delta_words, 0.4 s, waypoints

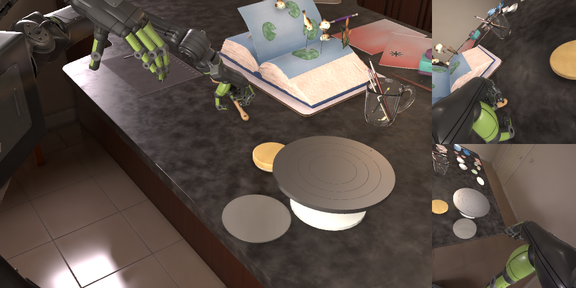R -147 380 770, 0 100 0, 98 0 -18, 96, tips 15 -12 123, 21 106 124, 4 106 125, -13 107 122, -28 104 102. L 41 737 1225, -2 100 0, -93 -2 -35, 15, tips 17 -26 106, 17 -68 108, 6 -43 74, -10 -40 66, -22 -39 59. Camera 794, -1 57 82, 100 1 0

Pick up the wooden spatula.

R right 0 tipaway 0 L right 2 down 1 away 157 cw 4 tipright 1 open 1t500500500i500500500m500500501r500500500l500500500
